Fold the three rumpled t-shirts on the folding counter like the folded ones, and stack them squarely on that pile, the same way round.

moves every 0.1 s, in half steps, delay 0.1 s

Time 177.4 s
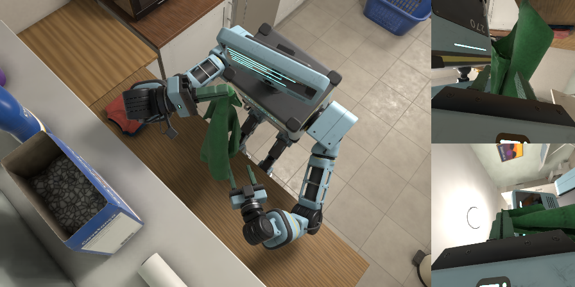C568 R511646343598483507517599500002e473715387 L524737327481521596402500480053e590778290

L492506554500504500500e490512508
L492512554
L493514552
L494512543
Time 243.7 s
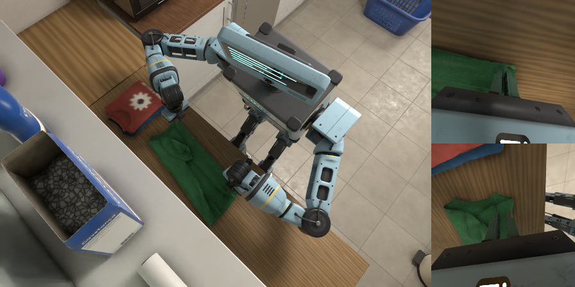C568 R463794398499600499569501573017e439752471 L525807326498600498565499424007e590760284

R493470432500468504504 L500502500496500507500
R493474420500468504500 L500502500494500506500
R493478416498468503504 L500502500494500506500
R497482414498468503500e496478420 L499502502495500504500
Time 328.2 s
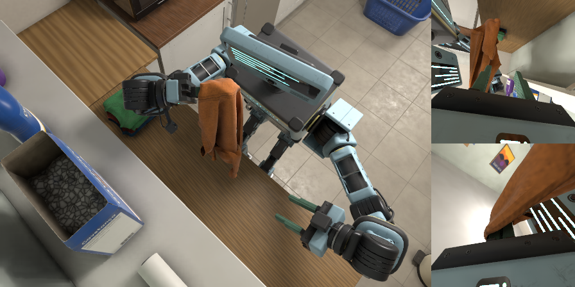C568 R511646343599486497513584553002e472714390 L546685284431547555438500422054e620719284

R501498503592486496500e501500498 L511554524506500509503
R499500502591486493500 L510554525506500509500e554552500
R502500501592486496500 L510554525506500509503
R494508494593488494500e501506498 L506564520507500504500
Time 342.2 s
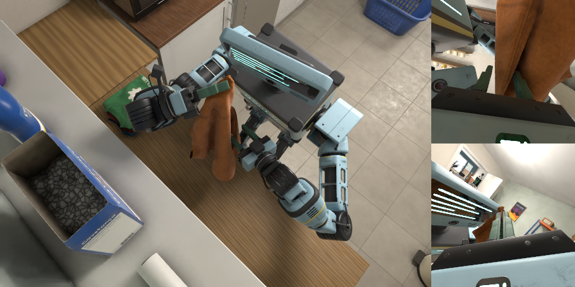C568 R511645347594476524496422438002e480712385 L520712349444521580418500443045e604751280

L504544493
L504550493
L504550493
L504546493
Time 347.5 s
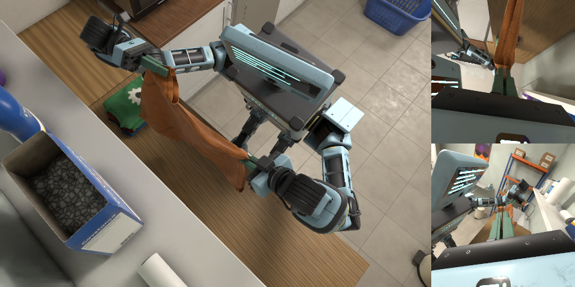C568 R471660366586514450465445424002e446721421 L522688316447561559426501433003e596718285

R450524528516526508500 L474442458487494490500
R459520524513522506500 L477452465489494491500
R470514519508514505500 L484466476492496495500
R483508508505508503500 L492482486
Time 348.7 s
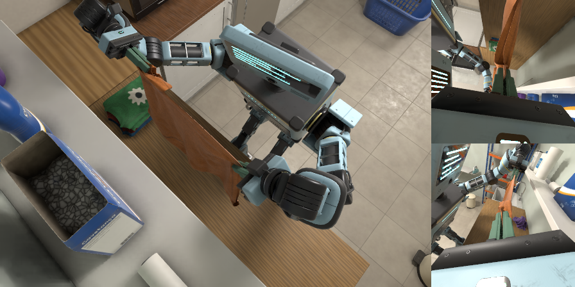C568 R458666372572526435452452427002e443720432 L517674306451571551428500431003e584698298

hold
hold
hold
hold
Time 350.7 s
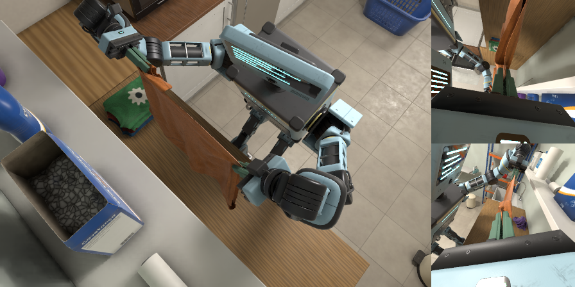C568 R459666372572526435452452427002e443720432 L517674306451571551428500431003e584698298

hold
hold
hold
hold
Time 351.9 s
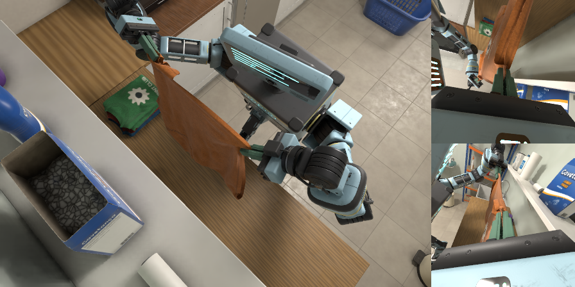C568 R462667382552520417441439448002e439729449 L521675318428556540451500413003e602709288

R366508398489530510500 L379514411510466522500e472522496
R360514392491532511500 L377518407509464524500
R383526415490532513500 L403530428506464525500
R415542447490530513500e495530504 L433546456504466524500
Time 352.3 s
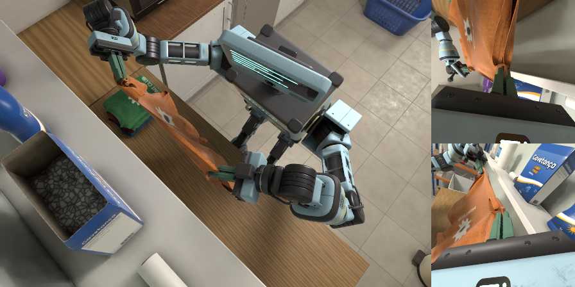C568 R437669362533517407436432465002e439729441 L497678301412542524474501403003e596714287

R442588480496520510500 L454592479
R464630501501506506500 L462632488501494503500
R483650508503498502500 L451650472500502496500e503576483
R501646510504496500500 L445644452499504494500
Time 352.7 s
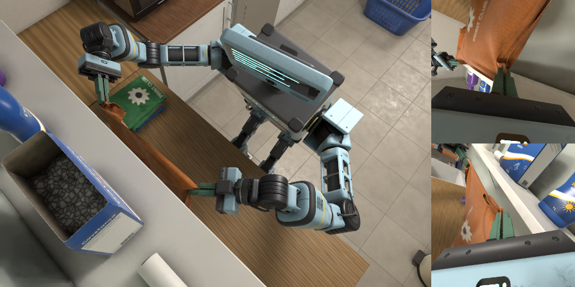C568 R424686356519515403437426476002e438741445 L486696295406533511488500401003e597726282

R522632518504494500500 L464626459499504494500
R538620526506494501500 L493610484500504493500
R555606537507490500500 L529596511497510489500e533538492
R567600544509484496500 L555592529496518483500
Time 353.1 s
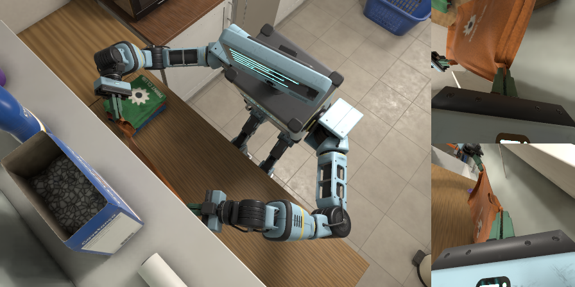C568 R427715359522519404438427472002e440760459 L478724288408537514485500401003e597740281

R576594548510480495500 L575592542495524478500
R581590548511478493500e534528578 L585596548495526478500
R584586550511478493500 L591596554494524480500
R588586552512480496500 L598598558492524479500
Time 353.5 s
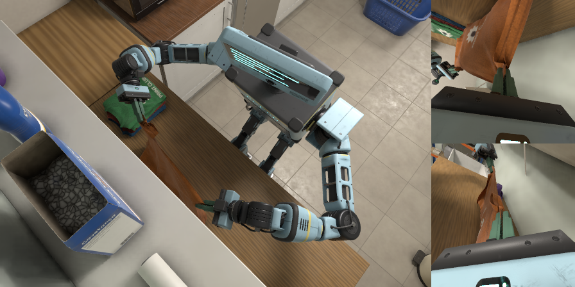C568 R442735368534524409439431460002e446769475 L492743297417550526470500405003e609746280

R587584554512480496500 L600600562490526478500
R587576554512480496500 L599596564490526478500e568514507
R583570552512480496500 L596596565489526479500
R580564550512480496500 L596594565488526481500
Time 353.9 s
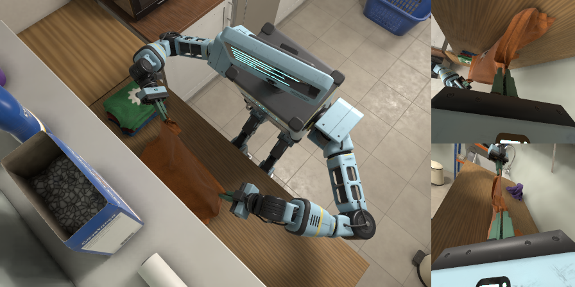C568 R460753380547529416444437446002e454772491 L513764311431563535454500411003e624751281

R575560549514480497500e532524532 L592590564488526481500
R569554548514480497500 L586584563488524481500e537506509
R559548541514486497500 L576576556491518485500
R553540535513492498500 L570566550492512490500
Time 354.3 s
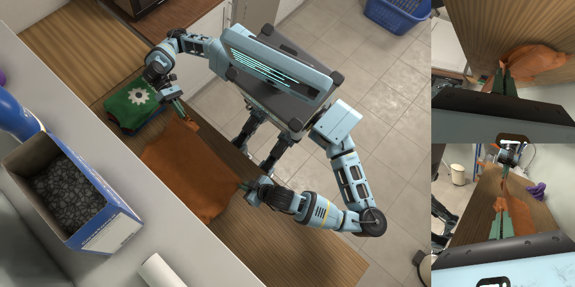C568 R475766390558535426450444434002e462777499 L532783325447575540439500421003e634754283

R545534526513496498500 L557554540494508491500
R535526519513496498500 L544540527494508491500
R523518512513496498500 L531528515494508491500
R516510505510496499500 L519516507494506494500
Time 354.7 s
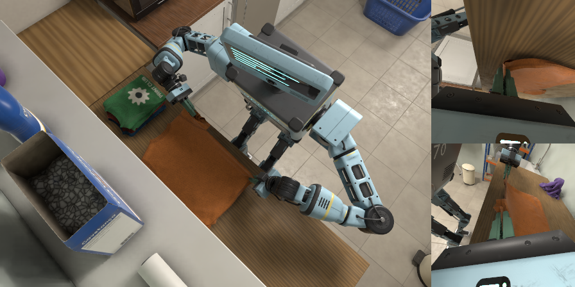C568 R485773396561541432452451427002e467778504 L544795334455580540433500425003e641755286

R509504501507498500500 L511508502496504495500
hold
hold
hold
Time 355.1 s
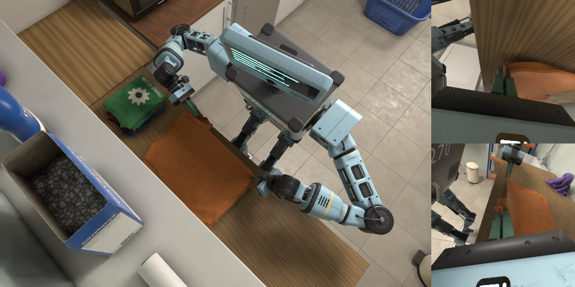C568 R487774397562544435453455424002e466776504 L547798335460583539431500427003e641756286

hold
R494502494507502497500 L498500496
R489504488511506493500 L493502493497502498500
R480506483517510492500 L489504488495502497500
R476508478522512488500 L485504486494500494500
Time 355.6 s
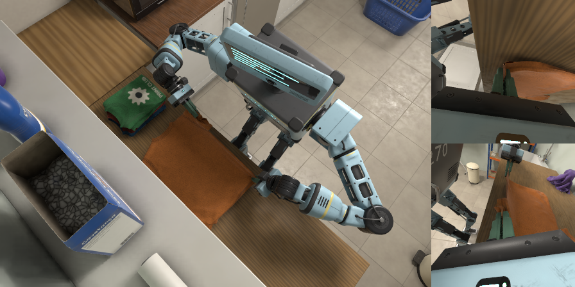C568 R486775395562545436451459423002e463773503 L546798334460583538431500428003e640756285

R474510477523512486500 L485504486494500494500
R473512476523514486500 L486506484497502493500
R474512474524514489500 L488506485501502491500
R474512474524516489500 L489506488505500489500
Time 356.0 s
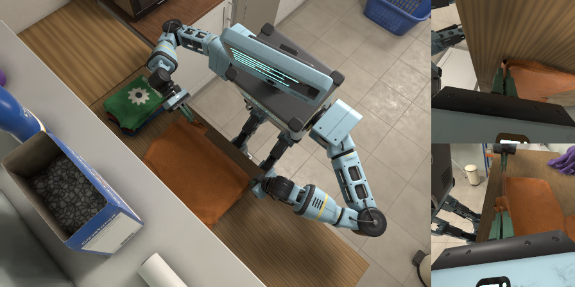C568 R481777390561550439441477423002e457765499 L543799331464586536430501428003e635757284

R474516474524516489500 L489506491507500488500
R474518474524516489500 L490504489507500488500
R474518474524516489500 L492504490506500487500
R474520474522516488500 L492504490506502487500
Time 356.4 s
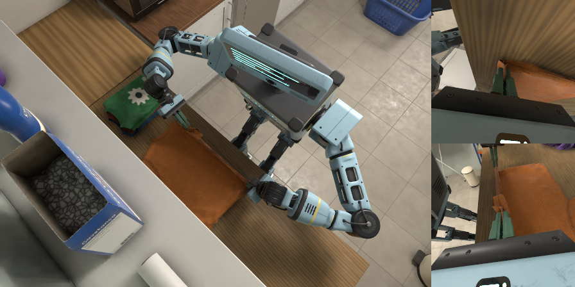C568 R476780384559555441431496427002e453769491 L540800328472587540431510428003e629758283

R475522475522516488500 L491506492508502486500
R475522475524516489500 L491506492508500486500
R478524475524518489500 L491506492507500488500
R478526475522518490500 L491506492507500488500e478498498
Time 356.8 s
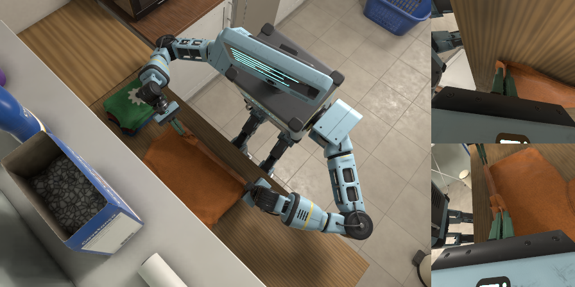C568 R470785379557560444424514437002e450773483 L539801326481587545432521430003e624759282

R480528476522518490500 L491506492507500488500
R479532477521520489500 L492508490507502488500
R479538477521520489500 L493512493509502489500
R479538477521520492500 L493512493509500489500
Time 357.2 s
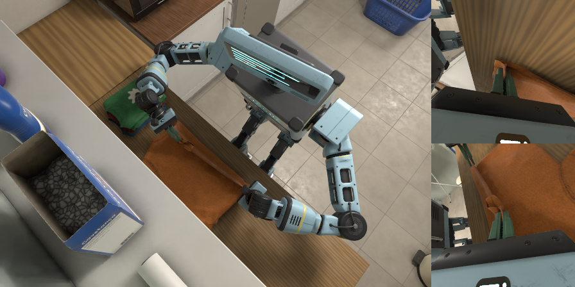C568 R466791373555565447418530452002e449775476 L537802325488586550434531432003e619759282

R481540477521520492500 L491512492507500488500
R483540478520520491500 L493510493507500488500
R487536483516516493500 L494508494508500491500
R490526489512510496500 L496508495504500493500
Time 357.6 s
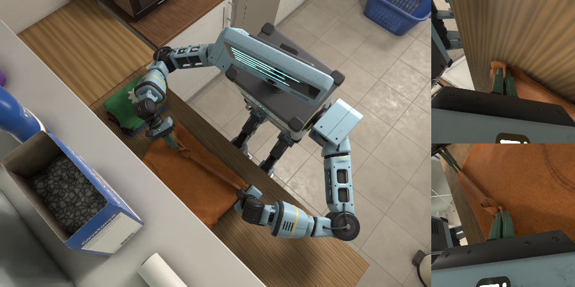C568 R462800368552569450414542470002e448778470 L535805323496583555437540434003e614761282

R494514494507506497500
hold
hold
hold
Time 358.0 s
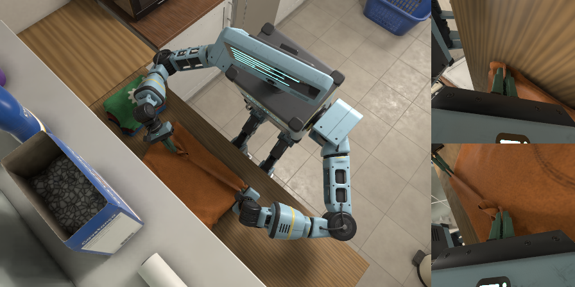C568 R460804367551571451414545476002e448779468 L534806323498582557438543435003e612762282

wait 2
R498498499500500500514 L500498500502500501515
R497496498 L499496497502500501514
R498494496 L498496496
R498494496500500500507 L497494498500500500507
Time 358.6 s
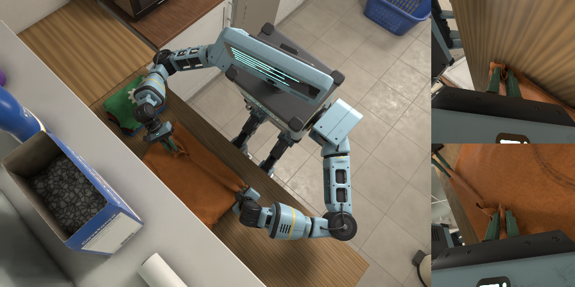C568 R460803367551571451414545476016e448779468 L534806322498582557438543435017e612762282

R497494498 L497494498
R497494498 L498494496
hold
hold
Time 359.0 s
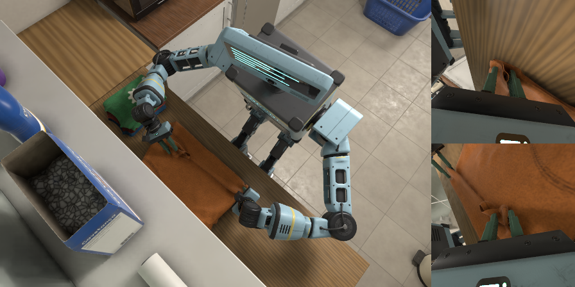C568 R460802366551571451414545476023e448779467 L534804322498582557438544435024e612761282

hold
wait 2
R491484499498490511505 L500486493496502500505
R479464499495476523500 L496470483491502499500
R470448495492462535500 L493456474487504502500
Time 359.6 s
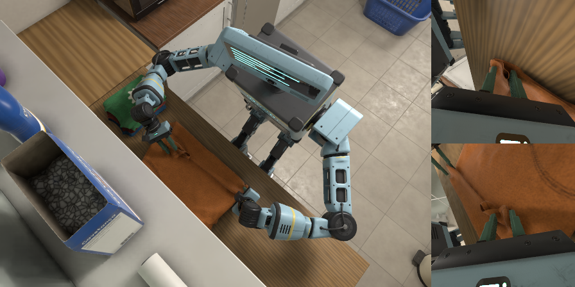C568 R458799366549573453413540471028e447778466 L534802321498583555437542435029e612761282

R465446492490452543503 L490452468483504504500
R468458487488444542500 L485462467482504503500
R473476483487438536500 L481478470486504500504e476474497
R478488479486434534500 L475490473487504499500
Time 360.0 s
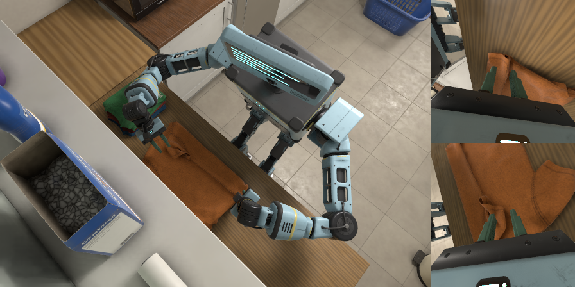C568 R452789364542583463423512438031e443772456 L531794314498589545435533432033e609755281

R478490475487432532503 L472492473486504500500
R478490475487434532500 L470492477487504502500
R478492475487434532500 L468494475487504502503
R475492475485432531500 L467496477486504500500
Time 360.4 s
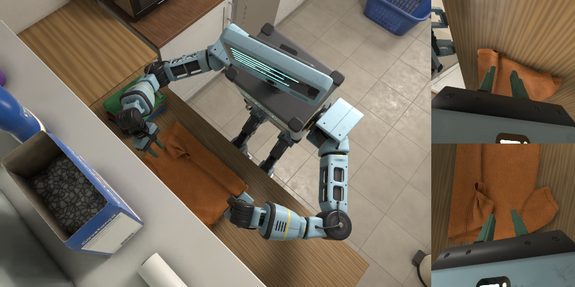C568 R447787358538589474462489408034e442769443 L525792308500593537433527431036e603751280

R475494473485432531503 L464496478486504500500
R475496473487432532500e497466463 L466498479487504502500
R475498473488432530500e495456471 L468498480487504502504
R474498474487432532500 L468498480487504502500
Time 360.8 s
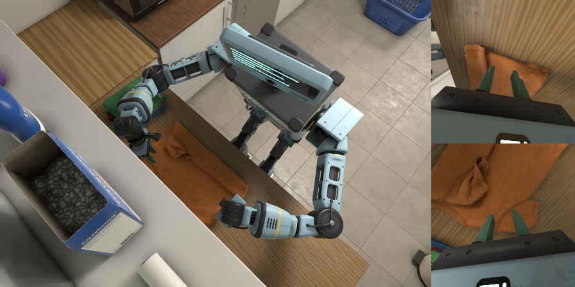C568 R441786352528594482516477404037e442763434 L518791303500596528430520431040e595749281

R475500473487432529503 L469498481487504502500
R476500474490430524500 L472500480488502500500
R478502475493428519500 L473502479488502500500
R481506477496426514500 L475504480490502501500e477488507
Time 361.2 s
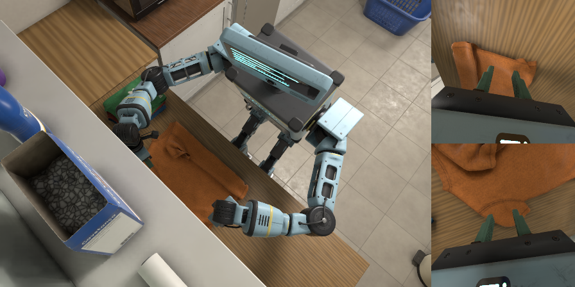C568 R436786347518597485565477428040e442757427 L512791299501598519429514431040e588747283

R483510475499424513500 L476506482490502501505
R481512477499426513500 L476508482492502502500
R481516477499426513505 L476510482492504502500
R479520477498426511500e514480462 L476512482491504499500
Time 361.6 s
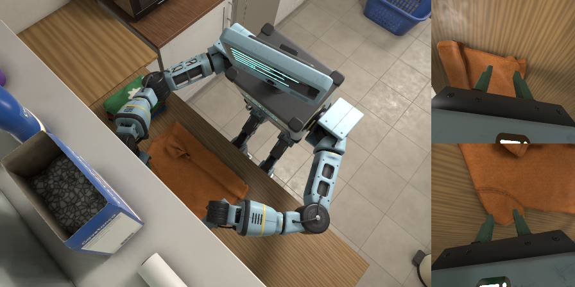C568 R432788341515599493595484474040e445754418 L506792295500599512427509432045e583746285

R479520477498424511500 L476514485491502499500
R479522477499424513500 L477516484492502502500
R483526475499424513500 L478520482492502502503
R483528475497426512500 L480520483490502501500
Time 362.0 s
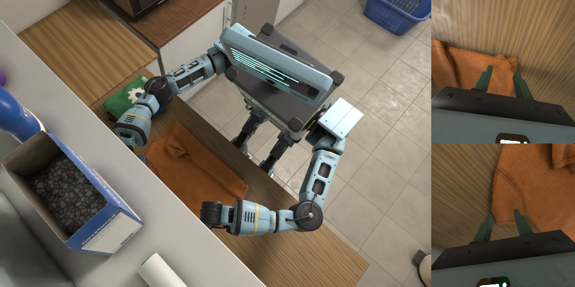C568 R428793336509600499595492529045e449751410 L501796291501600506426505433046e579746286

R481528477497428512503 L481518486490502501496
R483524482498440511500 L484516488493502500500
R490518486500458507496 L489512491496502500500
R494510491500476504500 L494508494
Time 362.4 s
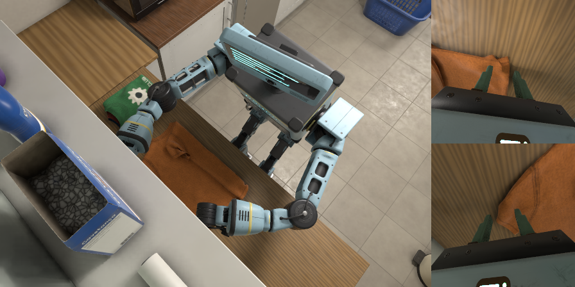C568 R425799332502600500571499570048e453751404 L498799288501600500425501434044e575747288

hold
R499500502 L500500500
hold
hold
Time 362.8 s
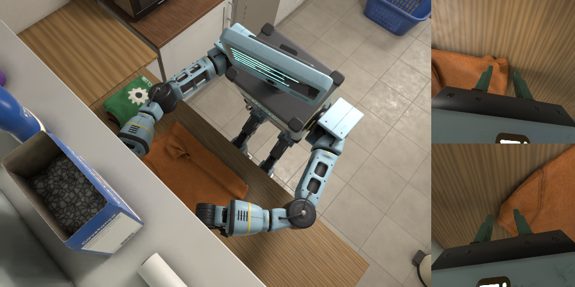C568 R424800331500600500566500575044e453751402 L497800287501600500425501434044e574747289

hold
R501504498 L500504500500500500503
R503510499 L500510500500500500496
R506516499 L499516502
R507520500 L499520502499500502495
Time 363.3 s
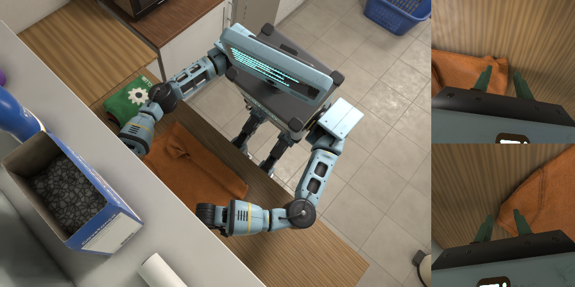C568 R425801331500600500566500575044e453752403 L497801287501600500425501434043e574748289

R508522498 L499522502
R508520498 L500520500
R507516497 L499516502
R504514500500502500500 L499514502
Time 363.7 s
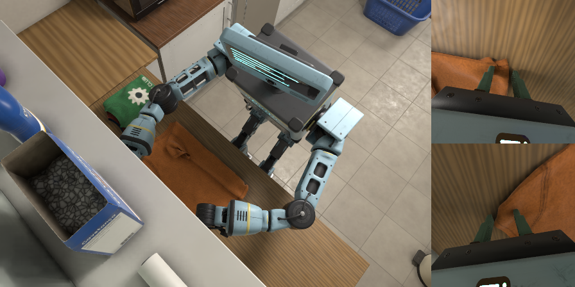C568 R426805331500600500566500575044e453754403 L497805288500600499425500434038e574750289

R503508499
L500502500502500501503
L498498499502500501503
L501500498500500500496
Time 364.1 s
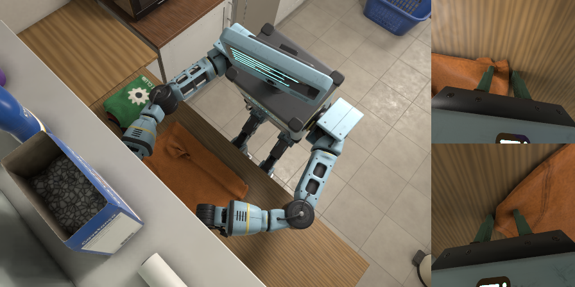C568 R427807331500600500567500574044e454755403 L497807288500600500425500434041e574751289

L500500500
hold
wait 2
R500502500 L500502500
R500504500 L500504500
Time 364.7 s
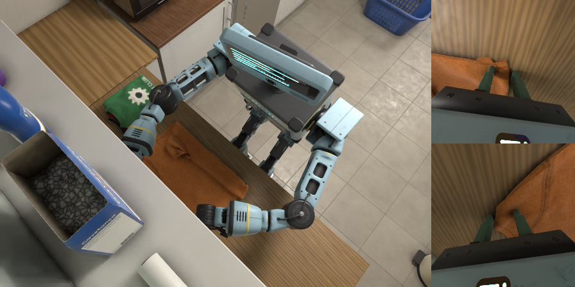C568 R427807331500600500567500574044e454755403 L497807288500600500425500434037e574751289

R500506500 L500506500
R500506500 L500506500
R500506500 L500506500
R502506501500500500490 L500506500500500500494
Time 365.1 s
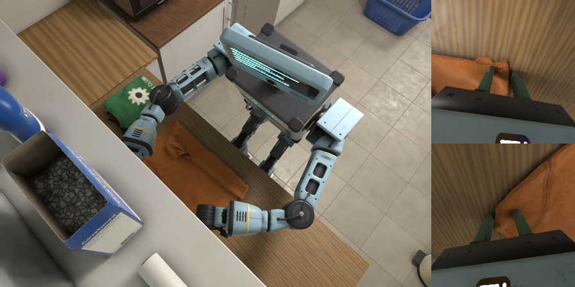C568 R427808331500600500567500574044e454756403 L497808288500600500425500434037e574752289

R502506501500500500490 L502504501
R502506504500500500490 L503504502500500500489
R502506504 L503504502
R502506504500500500490 L502504504500500500490
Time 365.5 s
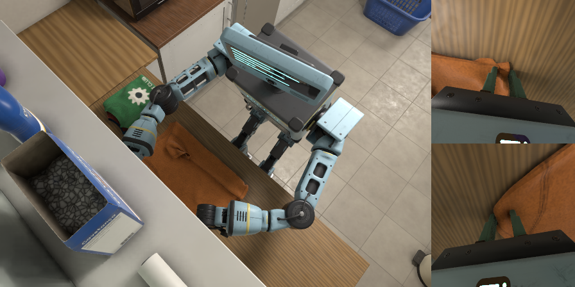C568 R427808331500600499567500574029e453756404 L497808288500600500425500434025e574752289

R502506504500500500490 L502506504500500500490
R502506504500500500492 L503506502500500500496
R502506504 L503504502
R502506504500500500496 L503506502500500500496
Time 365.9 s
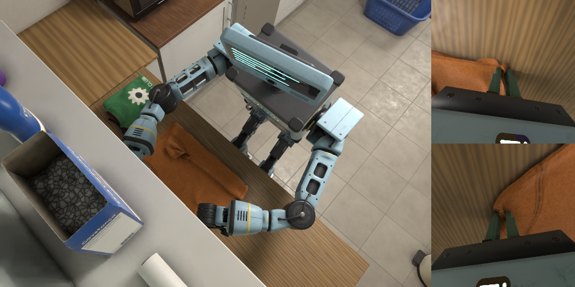C568 R428808332500600499567500574012e453757405 L498808289500600500425500434011e575752289

R502506504 L503506502
R502506504503500499495 L503504502500500500495
R502506504 L504506505
R502506504500500500500
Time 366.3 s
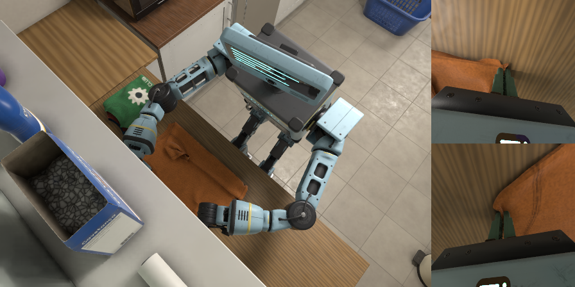C568 R428808333500600500567500574005e452757406 L498808289500600500425499434003e576752288

hold
hold
L502504501
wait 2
R505492503 L502500501500500500500
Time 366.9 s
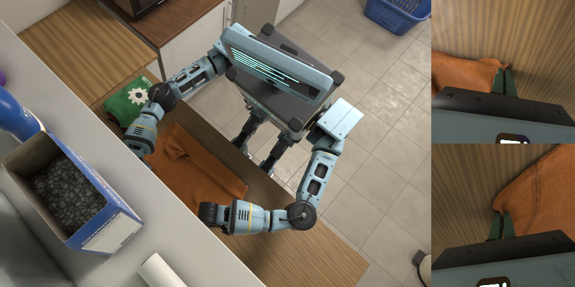C568 R429808333500600499567500574005e452757407 L499808290500600499425499434003e576752288

R507478507499500502500 L502494501499500502500
R510458511495500504500 L502486504497500505500
R514448516494500506500 L503480507494500506500
R521448520494500506500 L506480506494500506500
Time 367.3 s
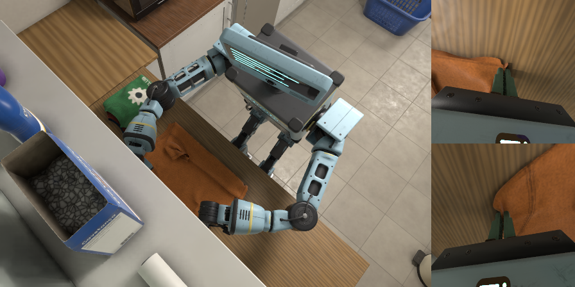C568 R430803334498600498567503574005e450756410 L499807290498600498425497434003e577752287

R524454522494500506500 L506484506494500506500
R527456524494500506500 L509486508493500507500
R530458528493500507500 L513486510493500507500
R532462532493500507500 L513488513493500507500
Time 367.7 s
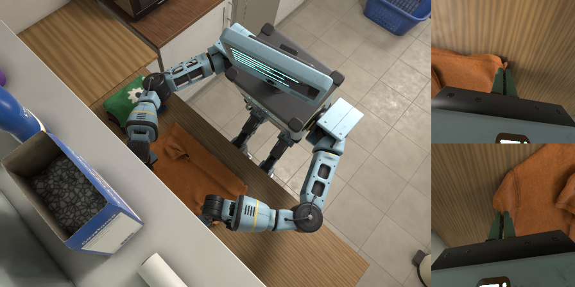C568 R435793339494600493567509574005e445755418 L500803292493600493425490435003e581750286

R534468536493500507500 L513490513492500509500
R538478538493500507500e485496547 L511494512492500509500
R538488538490500508500 L511496512492500509500
R538498538489500510500 L511498512490500508500
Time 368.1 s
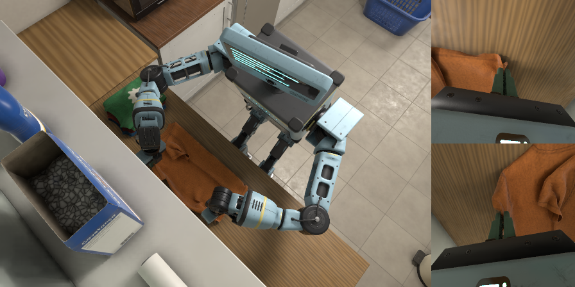C568 R442786347487598487566518573005e442754427 L503801294487598487426482435003e585749284

R538504538489500510500 L510500511489500510500
R540512539489500510500 L511504509488500511500
R540514539489500510500 L511504509488500511500e518498494
R540518539491500511500 L509506508489500510500
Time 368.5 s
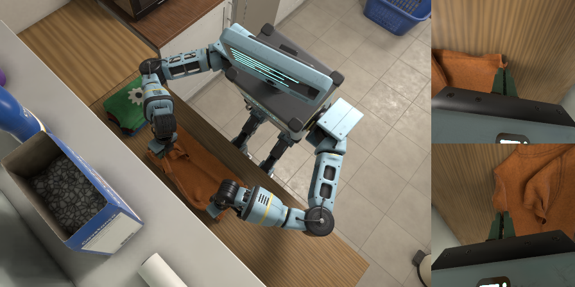C568 R451786355480596479564529571005e440756437 L505800297480596479428471437003e589750283

R537520535492500509500 L508506510489500510500
R535528531492500509500 L508508510492500509500
R531534529493500507500 L509510508493500507500
R528542527493500507500 L509512508493500507500
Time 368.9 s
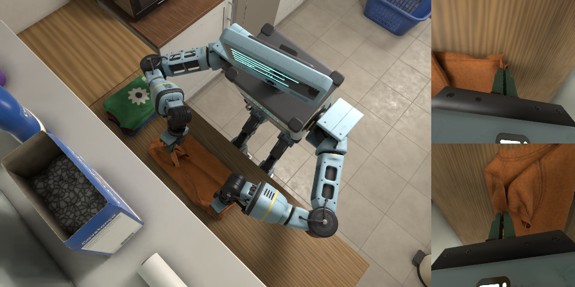C568 R458791363473592472561539569005e439760444 L507802299473592472430461440003e592750282

R525544525491500506500 L509514508493500507500
R521540520494500506500 L507512507494500506500
R513530513495500504500 L504508505495500504500
R507518507
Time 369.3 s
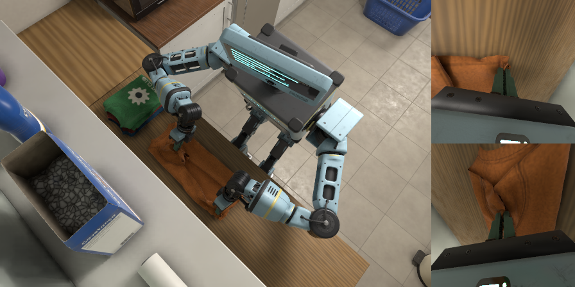C568 R464800368469589467560545566005e440765450 L509804300468589468432455442003e594752282

hold
hold
hold
hold
R502502501 L506502501
